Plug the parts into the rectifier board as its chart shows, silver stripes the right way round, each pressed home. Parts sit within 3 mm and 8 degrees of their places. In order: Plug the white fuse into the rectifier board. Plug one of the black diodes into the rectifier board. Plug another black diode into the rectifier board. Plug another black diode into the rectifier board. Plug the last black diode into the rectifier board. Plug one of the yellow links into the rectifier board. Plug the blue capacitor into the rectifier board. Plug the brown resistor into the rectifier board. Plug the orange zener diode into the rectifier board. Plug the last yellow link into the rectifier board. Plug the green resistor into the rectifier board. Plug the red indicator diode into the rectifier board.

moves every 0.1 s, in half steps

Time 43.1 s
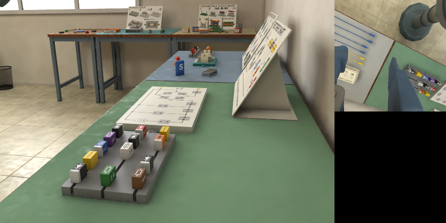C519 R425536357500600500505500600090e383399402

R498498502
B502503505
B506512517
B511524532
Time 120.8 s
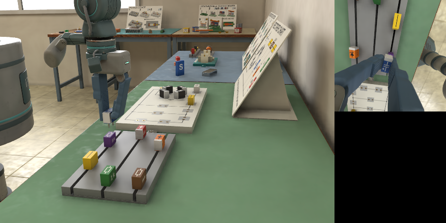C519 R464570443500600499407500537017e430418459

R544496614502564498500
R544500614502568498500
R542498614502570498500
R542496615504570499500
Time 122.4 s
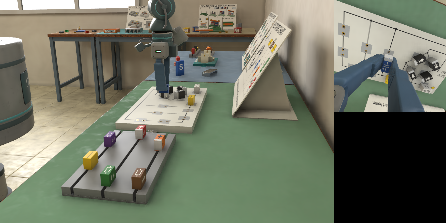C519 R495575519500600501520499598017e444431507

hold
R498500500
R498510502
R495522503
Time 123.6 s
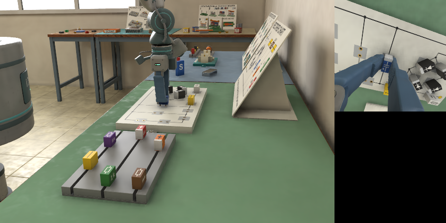C519 R495585519501600501520499598017e448438508

R498516502
R498518502
R498518502
hold
R495508503
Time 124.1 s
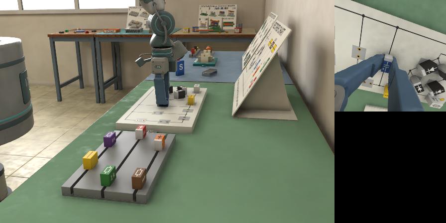C519 R495587519500600501520499598017e449440508

R495502503
R495498503
R495496503
hold
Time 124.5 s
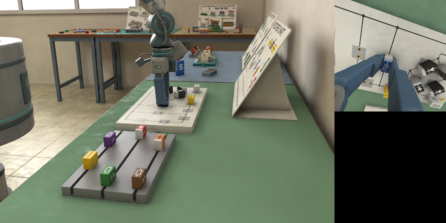C519 R495587519501600501520499598017e448439508

hold
R495494503500500500514
R495494503500500500509
hold
hold
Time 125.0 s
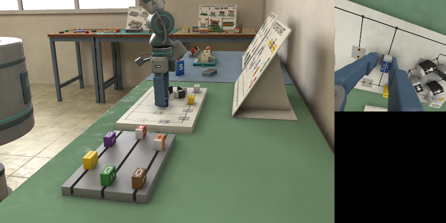C519 R494586520501600501520499598027e448439509

hold
hold
R500498502
R499496504
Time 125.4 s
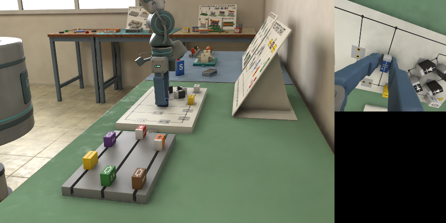C519 R495586520501600501520499598026e448439509

R499488504
R500478502
R498466502
R498456502
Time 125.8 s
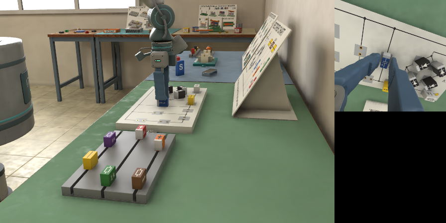C519 R495581521501600501520499598026e446436509

R498454489500500500506
R497456471
R497464440500508500500
R498474410500520500500
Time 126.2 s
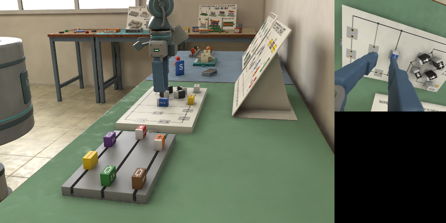C519 R494573511501600501524499597032e443429504

R496486387500534500500
R496496377500546500500
R493500375500552502500
R491500374498554502500
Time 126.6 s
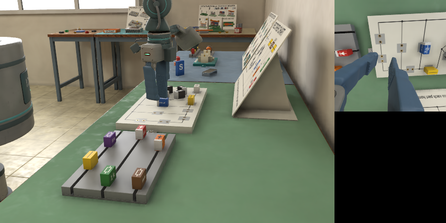C519 R494572488501600502552498585032e443427487

R490498376498554500500
R492498377498554500500
R493498375498554500500
R491496374498554500500
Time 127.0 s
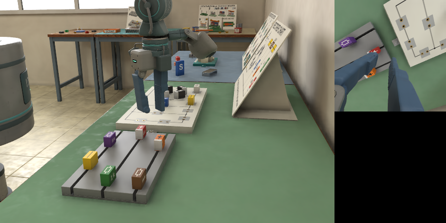C519 R492572457501600502585498553032e441427470

R488496376498554502500
R490496376498554502500
R490496376498554502500
R490494378498556500500
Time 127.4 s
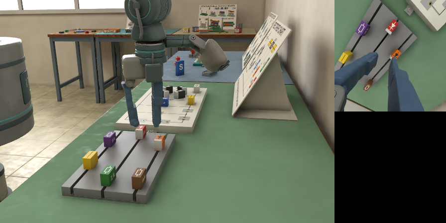C519 R490572429500600501599500514032e438430454

R492496379496552499500
R492500377496548501500
R495506383498536502500
R494512399498520500500
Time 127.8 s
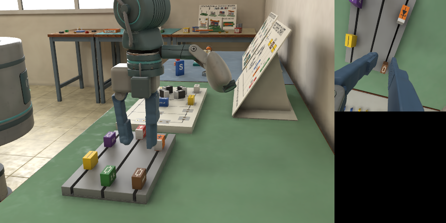C519 R489573403500600501598501482032e435437440

R495516426498508500500
R496520457498502500500
R497516481
R497506495
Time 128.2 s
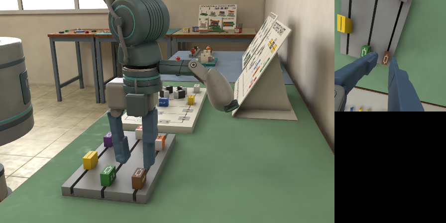C519 R488577395500600501598501480032e435444434

R498498500
hold
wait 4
R500496502
hold
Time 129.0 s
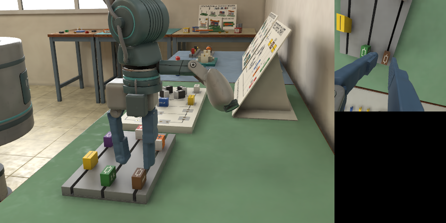C519 R489577395500600500598500480032e435444434

hold
hold
R494508501
R492520499
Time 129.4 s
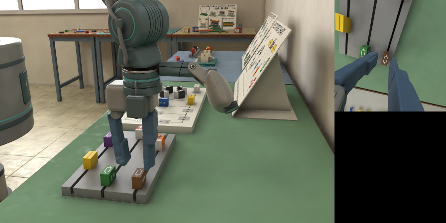C519 R488579395500600500598500480032e435444434

R494526499
R496526501
R496522501
R494520501
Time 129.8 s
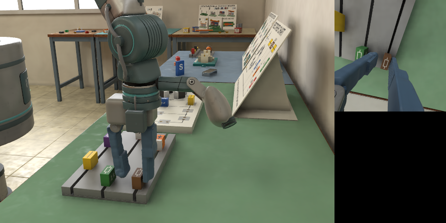C519 R488584394500600500598500480032e436448432

R492512501
R493506503
hold
hold
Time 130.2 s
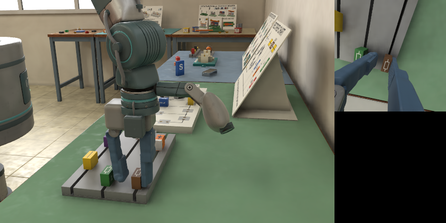C519 R487586394500600500598500480032e437450432

R498498502500500500468
hold
hold
hold
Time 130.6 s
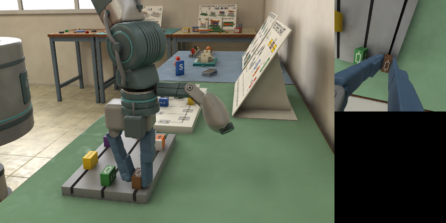C519 R487587395500600500598500480017e437450432

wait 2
R498490500
R498482500
R498472502
R498466502
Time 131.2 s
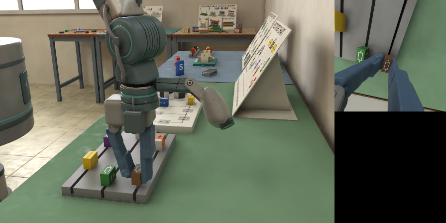C519 R487584394500600500598500480017e436448432

R498460502
R497456504
R502454521
R508456542
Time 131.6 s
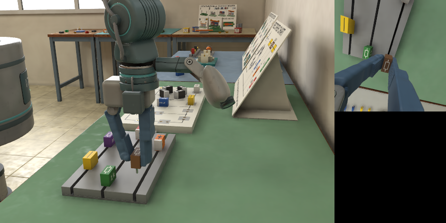C519 R487576395500600500598500480017e434441435

R515466572
R523478598
R528488615
R529494621
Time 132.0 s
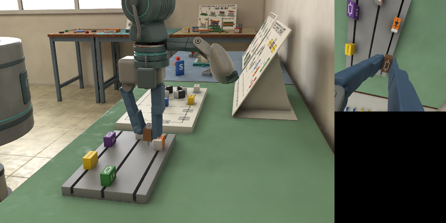C519 R493570416500600500598500480017e437434446

R528496625500500498500
R528496625
R530496625
R532496624
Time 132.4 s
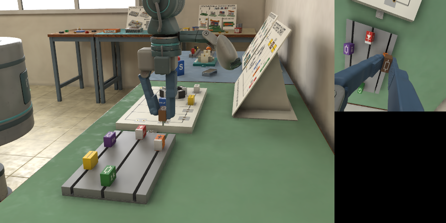C519 R499570440501600499598499480017e442431462

R534500624
R532500624
R530498624
R529496621500500498500
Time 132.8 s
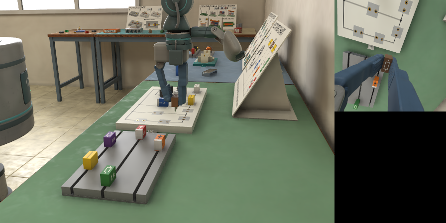C519 R507570470500600499598500480017e446432478

R529498621
R529502619
R525506606
R521510587
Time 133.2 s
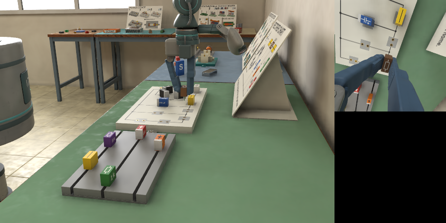C519 R514571496500600499598499480017e449436493

R512516557
R506518532
R502510513
hold
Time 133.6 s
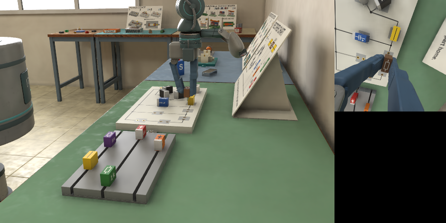C519 R516575504501600499598499480017e451440498

hold
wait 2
R498498502
R498506500
R498518498
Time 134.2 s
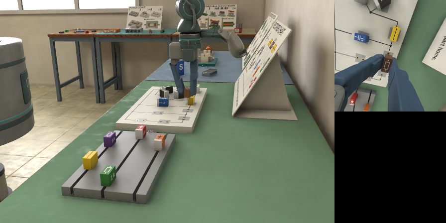C519 R516575504501600499598499480017e451441498

R499526496
R498524498
R496520499500500498500
R496514501
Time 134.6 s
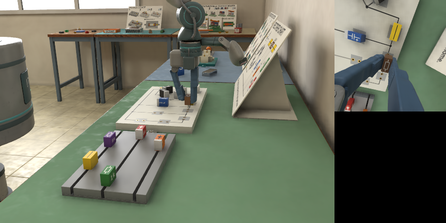C519 R516581503501600499598499480017e453445497

R496514501
R498514502
R498514502
R498514502
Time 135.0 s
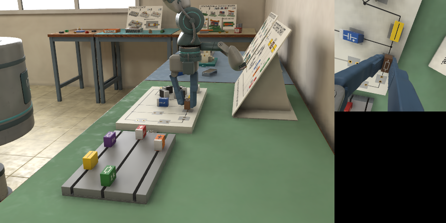C519 R516585503501600499598499480017e454447498

R498518502
R498520502
R498520502
R498516502
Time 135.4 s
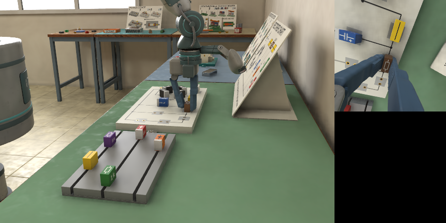C519 R516587503501600500598499480017e455449498

R498512502
R498506502
R498500502
R498498502
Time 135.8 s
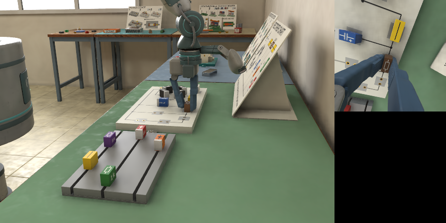C519 R516587503501600500598499480017e455449498

R498496500
hold
hold
R498496502500500500515
R498496502500500500509
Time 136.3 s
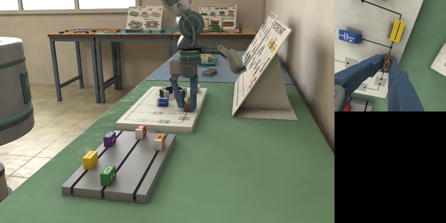C519 R516587503501600500598499480017e454448498

hold
hold
hold
hold
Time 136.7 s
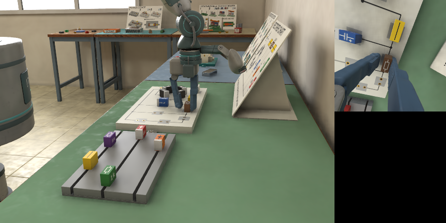C519 R516587503501600500598499480026e454448498

R500496500
R502494498
R502488498
R500478500
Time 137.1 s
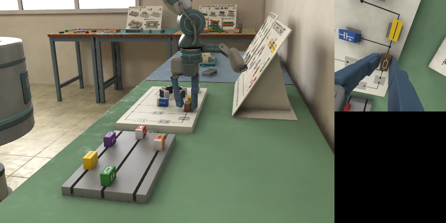C519 R517585503501600500598499480026e454448497

R498466502
R496456499
R494452489500500500506
R489456472
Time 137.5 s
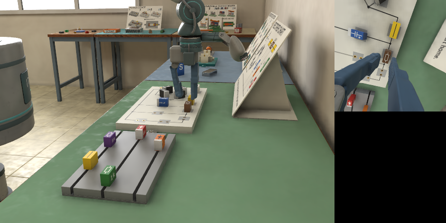C519 R516576501501600500598499480029e452442496

R480464445
R471474415
R467486392
R466494384
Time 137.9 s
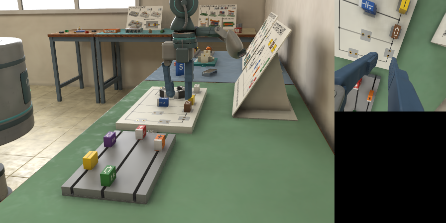C519 R510572482501600500598499480032e448435486

R464498384
R462498385
R461496383500500502500
R461494381
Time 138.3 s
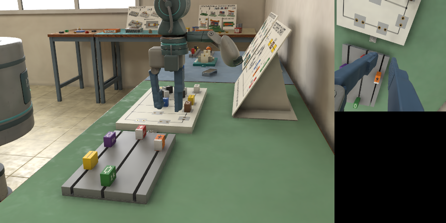C519 R504572459501600501598499480032e445432471

R464498388498500502500
R467508402
R475518428
R485524459
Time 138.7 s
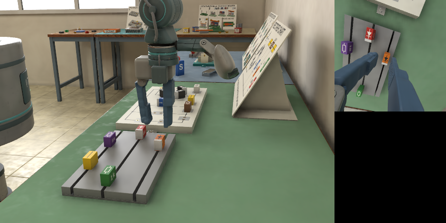C519 R497575436500600501598500480032e442434458

R493518482
R499506496
hold
hold
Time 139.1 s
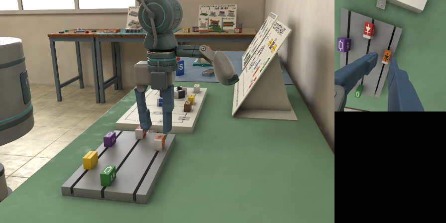C519 R497577435500600500598500480032e443436456

R497510504
R497522506
R499526504
R500524502
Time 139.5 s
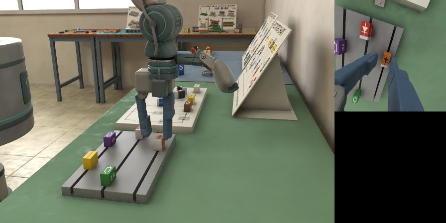C519 R497582436500600500598500480032e444439456

R496524501
R493520503
R493512503
R493506503
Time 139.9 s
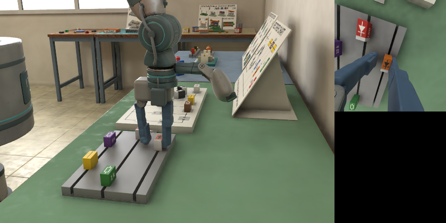C519 R496586436500600500598500480032e446442455

R496502501
hold
hold
R498496502500500500468
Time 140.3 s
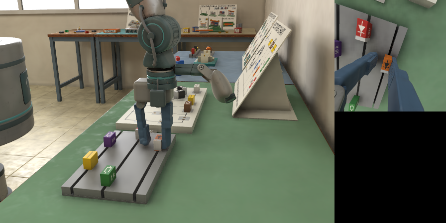C519 R496587436500600500598500480032e446443455

hold
hold
hold
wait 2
R498490502
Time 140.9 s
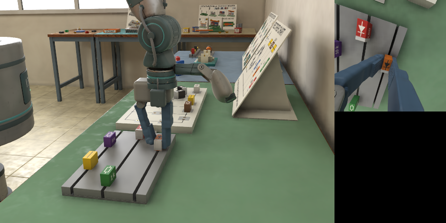C519 R496587436500600500598500480017e446443455

R498482502
R498474502
R496468501
R496460501
